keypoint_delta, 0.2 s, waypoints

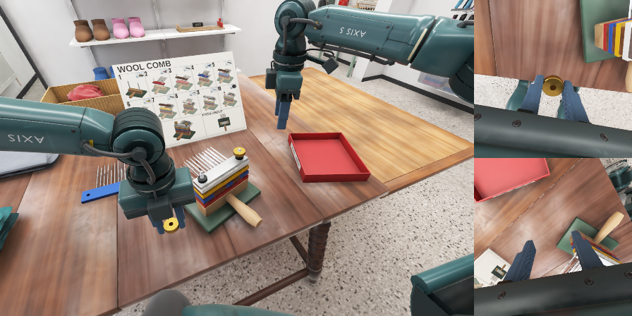R 108 271 468, 0 100 0, -6 0 -100, 55. L -129 371 232, 0 100 0, 95 0 31, 29. Base. Camera 489, 0 65 76, 100 0 0

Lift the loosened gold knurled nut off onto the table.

R472501486501501499501501499 L500551499472500492527500510 B500500500
